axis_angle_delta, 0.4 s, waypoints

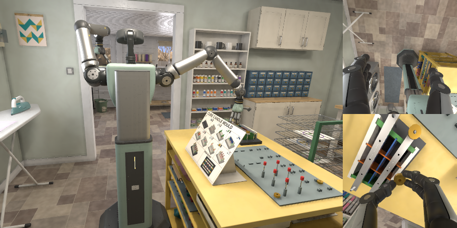R -31 -776 976, 0 0 -100, -65 76 0, 16, tips 0 -17 144, 23 14 146, 0 16 146, -23 85 143. L 508 226 1361, 0 0 -100, 0 -100 0, 126, tips 0 76 145, 23 -74 147, 0 -74 147, -23 -74 147. Base. Camera -1349 66 1432, 94 -23 -26, -24 -97 3

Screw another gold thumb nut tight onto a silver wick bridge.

right position: 6.5 -1.9 1.6; rotation: -0.01 -0.01 1.00 41.3; gripper: 0.1; thumb: 0.0 0.8 -0.3; index: 0.0 -0.5 -0.2; middle: 0.0 -0.8 -0.3; ring: 0.0 0.0 0.0
left position: 0.0 0.0 0.0; rotation: -0.88 -0.46 0.11 0.1
base: 0.0 0.0 0.0
